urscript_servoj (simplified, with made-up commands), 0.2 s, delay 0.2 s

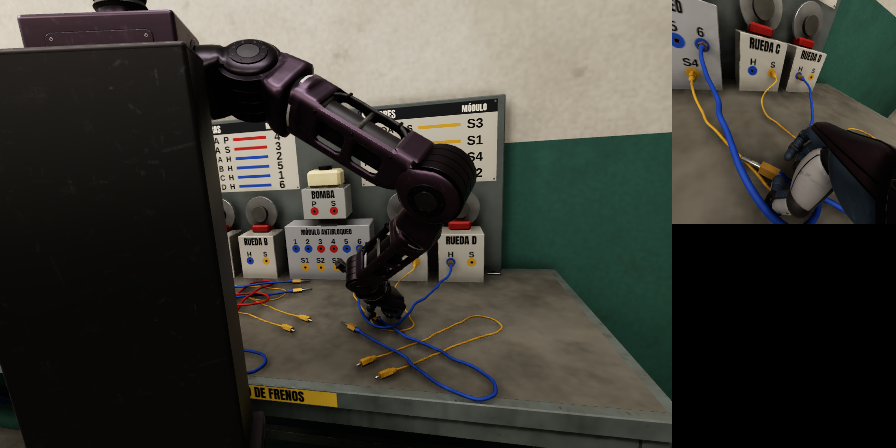R joints -45 51 -12 108 -30 -47 144, 242 -376 17, 40 17 -90, 41 -91 1, 13, tips 15 22 90, 14 58 91, 6 36 62, -8 34 56, -18 33 50. Torso joints 884. Base. Camera -543 -204 423, 97 -11 -22, -13 -99 -7
servoj([-0.7824, 0.8879, -0.2148, 1.8923, -0.5220, -0.8247, 2.5164])
rq_move(215)
set_thumb([0.015, 0.022, 0.090])
set_index([0.014, 0.058, 0.091])
set_middle([0.006, 0.036, 0.062])
set_ring([-0.008, 0.034, 0.056])
set_little([-0.018, 0.033, 0.050])
set_torso([0.884])
set_base([0.000, 0.000, 0.0000])

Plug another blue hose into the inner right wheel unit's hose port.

servoj([-0.7825, 0.9297, -0.2155, 1.8758, -0.4309, -0.7688, 2.5202])
rq_move(209)
set_thumb([0.013, 0.020, 0.091])
set_middle([0.006, 0.037, 0.062])
set_ring([-0.009, 0.034, 0.055])
set_little([-0.018, 0.033, 0.049])
set_base([0.000, 0.000, 0.0001])
